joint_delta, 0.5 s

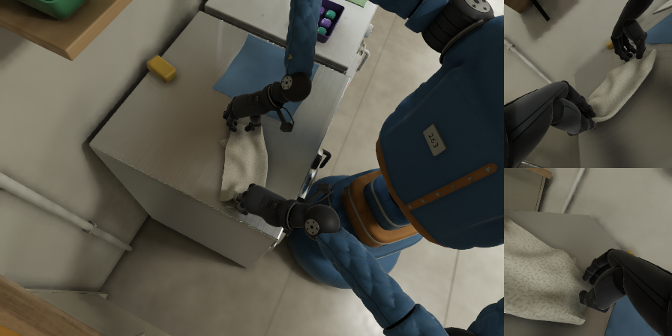R joints 104 54 -123 120 38 -72 109, 510 -302 868, 3 -2 -100, 89 -45 4, 21, tips 17 31 122, 25 67 124, 6 70 124, -14 67 121. L joints 81 17 -95 90 -140 39 -130, 558 -80 879, 14 -20 -97, -69 69 -24, 0, tips 16 -37 125, 24 -54 126, 6 -53 126, -13 -48 121. Torso joints 338. Camera 694 107 1618, -21 -34 -92, -94 32 9

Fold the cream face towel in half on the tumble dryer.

R494501499515489487515479t504529490i499482495m500489497r500496500 L500499499498502499499500t507461481i498523489m500513492r500499500
